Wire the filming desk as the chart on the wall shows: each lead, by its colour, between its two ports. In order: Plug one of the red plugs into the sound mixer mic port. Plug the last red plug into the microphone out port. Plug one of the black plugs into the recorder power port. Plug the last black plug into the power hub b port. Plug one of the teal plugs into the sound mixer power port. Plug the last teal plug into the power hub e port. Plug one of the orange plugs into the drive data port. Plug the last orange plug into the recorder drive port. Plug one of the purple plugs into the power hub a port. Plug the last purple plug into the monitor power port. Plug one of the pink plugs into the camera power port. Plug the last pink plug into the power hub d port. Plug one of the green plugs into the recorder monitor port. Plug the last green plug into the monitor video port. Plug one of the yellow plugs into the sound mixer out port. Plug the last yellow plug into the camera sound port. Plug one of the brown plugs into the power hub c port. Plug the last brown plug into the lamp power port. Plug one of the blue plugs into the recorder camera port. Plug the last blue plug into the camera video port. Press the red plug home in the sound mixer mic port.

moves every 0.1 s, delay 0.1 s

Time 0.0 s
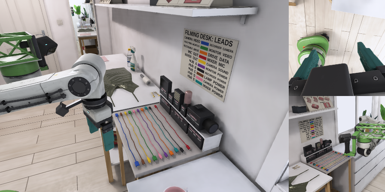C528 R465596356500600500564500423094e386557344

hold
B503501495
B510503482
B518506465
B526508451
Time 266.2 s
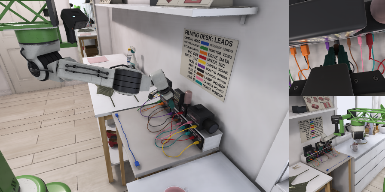C528 R543642477539591515536500407011e485561395

R503499501
R503499501
R504499502
R504499502
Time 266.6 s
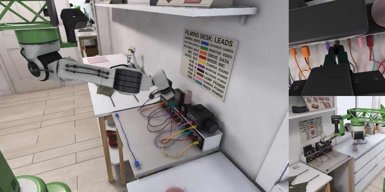C528 R543642478539591515536500407011e485561396

R505499502
R505499502
R506499502
R507499502
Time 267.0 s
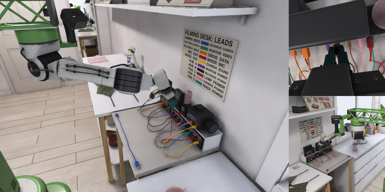C528 R544642478539591515536500407011e485561396

hold
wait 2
R502499500
R500499500
R499499499
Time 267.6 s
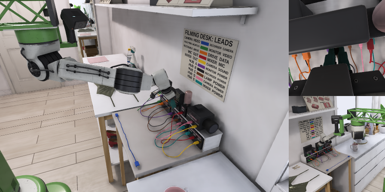C528 R545642478539591515536500407011e485562396

R498499499
hold
hold
R498499499500500500514
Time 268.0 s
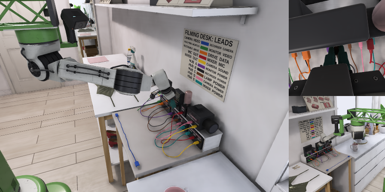C528 R545642478540590516536500407011e485562396

R499499499500500500509
hold
hold
hold
hold
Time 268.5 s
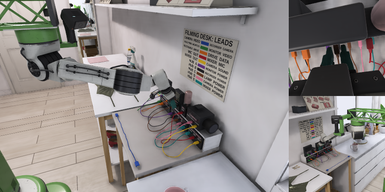C528 R545642478540590516536500407020e485562396

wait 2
R498493499
R494486498
R486481496500499500500e498484490
R477481495500497499505
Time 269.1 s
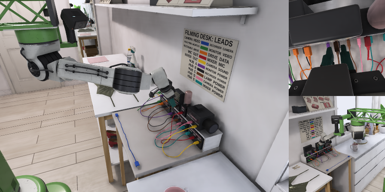C528 R542637477540590516536500407020e484558393

R468483494501492498500
R461488496501487498504e489491474
R462494498501485498500
R466499500502485498505
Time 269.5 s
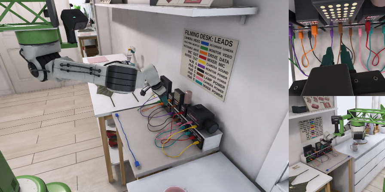C528 R527632476540589523551500414025e480554383

R470502501502486498500e491503483
R471502503502485498500
R472501505502485498500
R473501506502485498503e495498491
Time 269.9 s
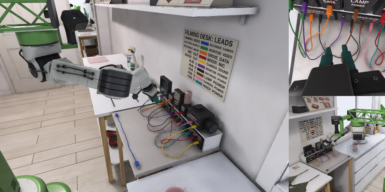C528 R514632477536587534568500427025e476556377

R474502507502484499500
R475502507502484499500
R474503507502485499500
R474502507502485498500
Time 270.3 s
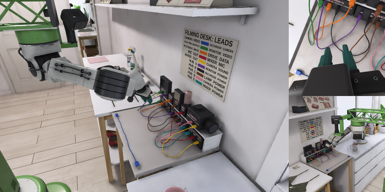C528 R503633480529585544583500445028e474556374

R474503506502485499500
R474504506503485499500
R474505505503485499500
R473506505503484499500
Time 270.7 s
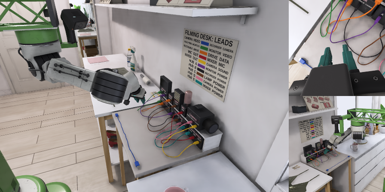C528 R492635483520582553594500465028e473557372

R473508504504484499500
R473509505504485500500
R473510505504485500500
R474511506503485500500
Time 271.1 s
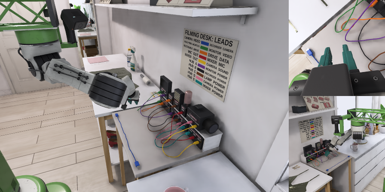C528 R480639485508579561599500487028e472560371

R474513506503485500500
R474514507504485500500
R473515506504485500500
R473517506504486501500
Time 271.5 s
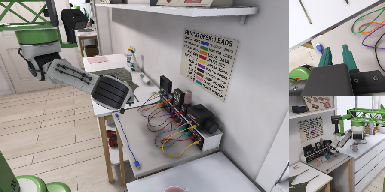C528 R469645488494576565600500509028e474563373

R472521507503487501500
R471525507503487501500
R473527507503489501500
R478526506503491501500
